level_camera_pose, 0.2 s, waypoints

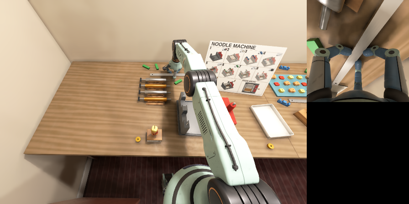R 150 698 694, 0 100 9, 0 -9 100, 29, tips 0 -25 133, 18 12 134, -18 12 134. Base. Head 0 57. Camera 696, 0 84 54, 100 0 0
R538674423500600509500491600029t500500500i500500500m500500500 B500500500 E500500

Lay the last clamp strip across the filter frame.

R538675424500600509500491600000t500514491i483489484m517489484
